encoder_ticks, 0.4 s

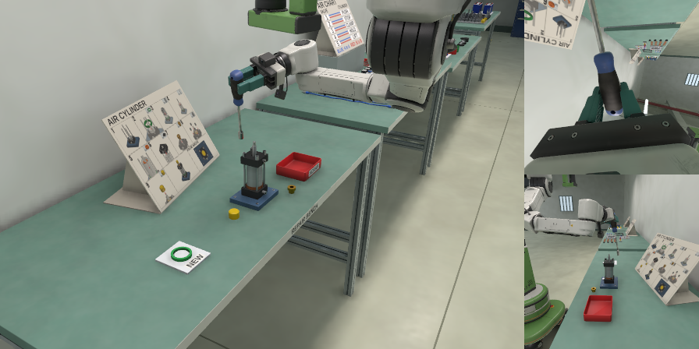R joints 70 62 -85 75 -40 76 73, 841 -77 359, 15 96 -22, -96 8 -28, 33. Torso joints 570. Base. Camera -52 676 684, 65 -61 -45, -68 -73 1
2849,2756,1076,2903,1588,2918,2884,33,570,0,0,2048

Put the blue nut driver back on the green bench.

2773,2772,1009,2935,1479,2940,2782,1,570,0,0,2048
